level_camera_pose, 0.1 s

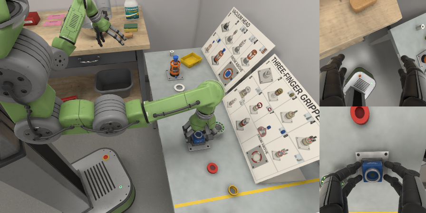R 155 649 392, 1 100 0, -99 1 -16, 53, tips 18 -34 146, 18 34 146, -18 34 146, -18 -34 146. L -273 551 958, 31 94 17, 92 -25 -31, 126, tips 18 74 147, 18 -74 147, -18 -74 147, -18 74 147. Base. Camera 690, 0 76 65, 100 0 0
R539662348501600500401501484053t500500500i500500500m500500500r500500500 L432638489531594517592475469126t500500500i500500500m500500500r500500500 B500500500

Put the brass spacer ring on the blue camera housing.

R539661348501600500401501484053
